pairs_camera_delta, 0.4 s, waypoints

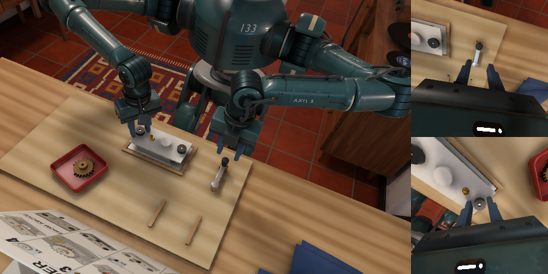R -185 -20 867, -11 63 77, -86 33 -39, 33. L 59 38 766, -11 63 77, 91 37 -17, 35. Base. Camera 737, 11 -63 -77

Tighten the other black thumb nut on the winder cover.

R: position x=-1 y=-1 z=+0 rotation rx=+5.4 ry=-31.9 rz=-38.9 | L: position x=+0 y=+0 z=+0 rotation rx=+0.0 ry=+0.2 rz=-0.1 | base forward=+0 left=+0 turn_left=+0.0
